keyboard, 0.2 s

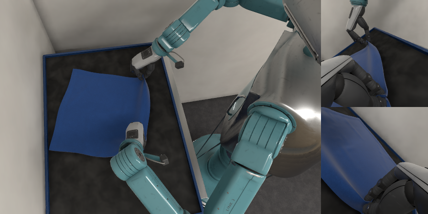R -9 826 554, -2 100 0, -98 -2 -18, 1, tips 15 35 125, 22 51 126, 4 50 125. L -3 826 299, 16 98 9, 18 6 -98, 2, tips 15 -34 125, 21 -50 125, 4 -52 125. Camera 1820, 6 89 46, 100 -7 0

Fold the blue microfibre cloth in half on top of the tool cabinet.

R> r5 x1 middle 0 -1 0 L> r5 x2 thumb 1 -4 -2 index 0 2 -1 middle 0 1 0
